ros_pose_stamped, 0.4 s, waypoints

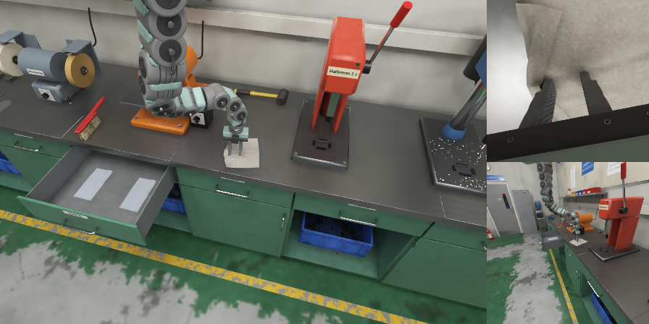R 394 73 865, -3 3 -100, 69 -72 -5, 36. Base. Camera -257 -671 1876, 46 49 -74, 73 -69 0
pose: {position: {x: 0.3937, y: 0.0728, z: 0.8646}, orientation: {x: -0.928, y: -0.372, z: 0.008, w: 0.022}}
gripper: {position: 0.0361}
base: {forward: 0.0000, left: 0.0000, turn_left: 0.000}

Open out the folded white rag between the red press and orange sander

pose: {position: {x: 0.3826, y: 0.0829, z: 0.8644}, orientation: {x: -0.928, y: -0.372, z: 0.005, w: 0.014}}
gripper: {position: 0.0822}
base: {forward: -0.0001, left: 0.0000, turn_left: 0.000}
